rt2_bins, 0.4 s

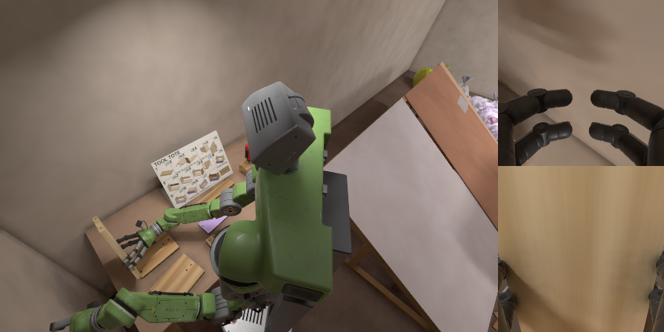R 621 124 158, 51 86 -2, 79 -48 -39, 126, tips 18 -76 145, 18 77 144, -18 76 144, -18 -76 145. L 548 407 321, 76 34 -56, 41 41 81, 16, tips 18 16 131, 18 -16 130, -18 -16 131, -18 16 131. Base. Camera 42 391 1158, 13 -66 -74, -97 -23 3

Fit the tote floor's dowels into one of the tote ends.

0 127 127 119 94 75 134 10 128 128 128 128 128 128 128 128 128 128 128 128 128 128 128 128 128 128 223 128 128 128 128 128 128 128 128 128 128 128 128 128 128 128
